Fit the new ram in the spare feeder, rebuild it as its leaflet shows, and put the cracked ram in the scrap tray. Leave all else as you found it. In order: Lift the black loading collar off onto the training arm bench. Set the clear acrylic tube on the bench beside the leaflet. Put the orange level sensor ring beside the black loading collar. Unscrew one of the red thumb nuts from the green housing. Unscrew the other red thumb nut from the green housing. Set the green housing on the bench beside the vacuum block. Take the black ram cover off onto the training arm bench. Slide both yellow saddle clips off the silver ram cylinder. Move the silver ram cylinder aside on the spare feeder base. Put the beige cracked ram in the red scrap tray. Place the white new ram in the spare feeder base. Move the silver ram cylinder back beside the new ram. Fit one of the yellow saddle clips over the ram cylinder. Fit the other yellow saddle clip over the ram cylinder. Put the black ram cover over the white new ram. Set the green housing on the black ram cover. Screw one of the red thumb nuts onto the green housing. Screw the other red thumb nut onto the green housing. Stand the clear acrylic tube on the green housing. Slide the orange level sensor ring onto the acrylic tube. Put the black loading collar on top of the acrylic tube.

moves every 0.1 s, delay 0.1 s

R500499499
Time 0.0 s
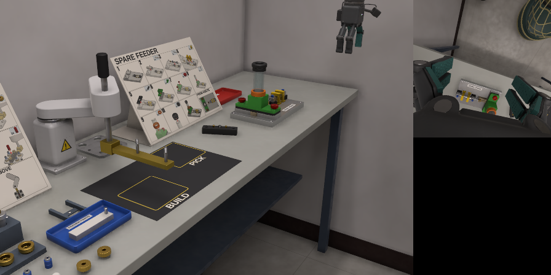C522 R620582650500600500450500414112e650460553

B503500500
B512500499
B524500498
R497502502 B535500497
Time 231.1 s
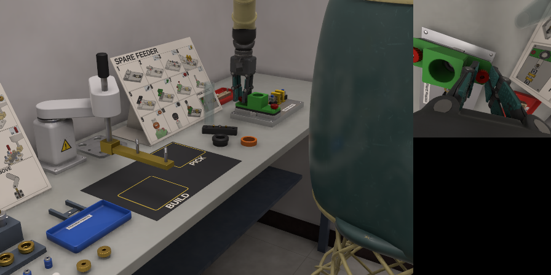C522 R532628664499600500421499561024e530477588

R501500500499556499500
R501500499499556499500e471526479
R501500499500556499500
R502500499500556499500e476525482
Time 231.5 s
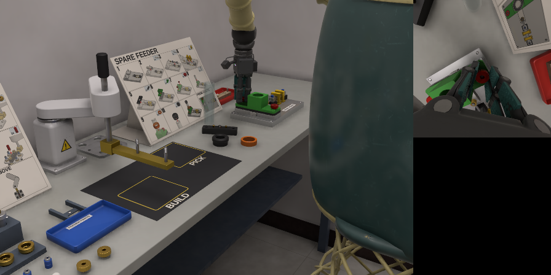C522 R532628664499600500492500600024e518486580

R502500499500552499500
R502501499500533499500
R502501499500512500514
R502501499500502500507
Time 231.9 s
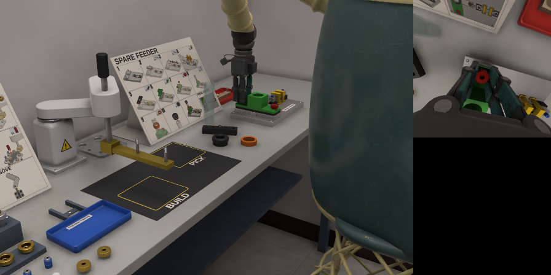C522 R532628664499600500557500582024e511494574

hold
R500500500500500499500
R499500500500496499500
R500500499500477500500e518480514
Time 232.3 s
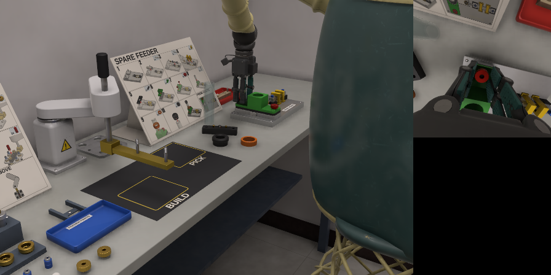C522 R532628664500600500559500581031e510494574

R501499499500456500500
R501498500500447500500
R499499500500445500500
R500499499500445500500
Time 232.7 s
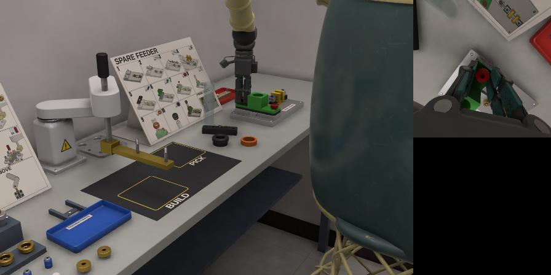C522 R532628664500600500509500600031e519485580

R502499500499444500500
R503499500499445500500
R501500499500445501500e533482523
R500500499500444501500
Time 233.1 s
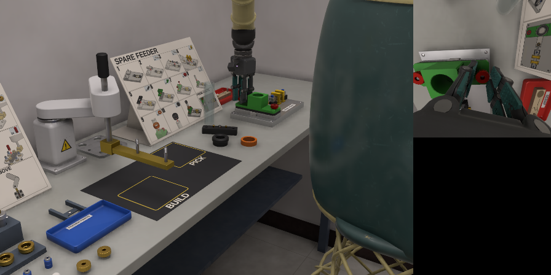C522 R532628664500600500432500573031e532476590

R500499499500445500500
R501499500500445500500
R501500500500444500500
R502501500500444500500
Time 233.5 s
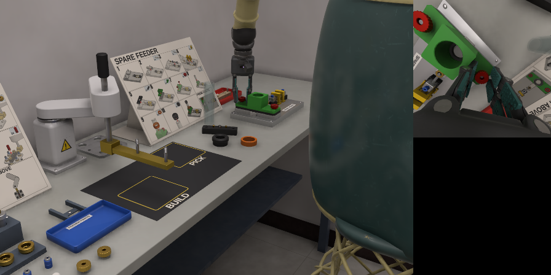C522 R531628664500600500401500488031e549469602

R502500499500445500500
R500499500500445500500
R499499499500445500500
R499499499499445500500
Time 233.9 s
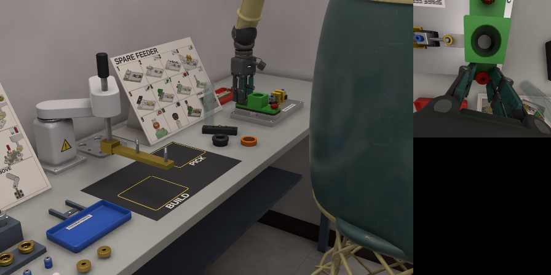C522 R532628664500600500434500425031e560467609

R500500500499445500500
R500500500500445500500e529503518
R500499500500445501500
R501499499500446500500
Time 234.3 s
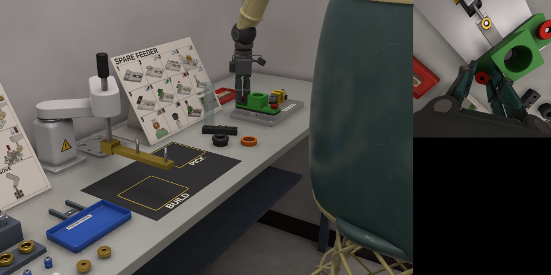C522 R532628664501600500512500401031e573468618

R502500499500445500500
R501500499500445500500
R500500500500445501500
R500500500500445501500
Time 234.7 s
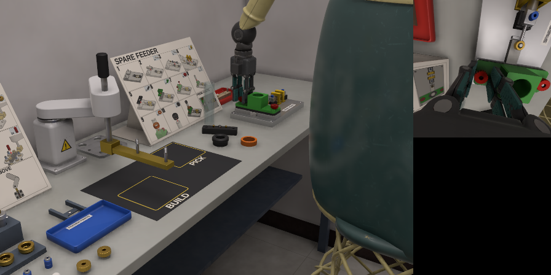C522 R532628664501600500582499442031e588471626

R500500499500449500500e531514517
R500500499500469500500
R501500499500489500500
hold
